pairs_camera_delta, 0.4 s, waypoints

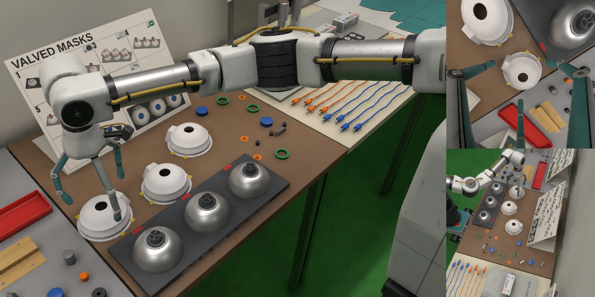R -260 104 859, 1 74 67, -38 62 -69, 125, tips 0 -69 199, 59 34 200, -60 34 199. Base. Camera 719, 0 -74 -67

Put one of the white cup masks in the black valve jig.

position x=-3 y=+36 z=+35 rotation rx=+0.3 ry=-0.1 rz=+0.6 grip=+1 thumb thumb_x=+0 thumb_y=+0 thumb_z=+0 index index_x=+0 index_y=+0 index_z=+0 middle middle_x=+0 middle_y=+0 middle_z=+0 | base forward=+0 left=+0 turn_left=+0.0
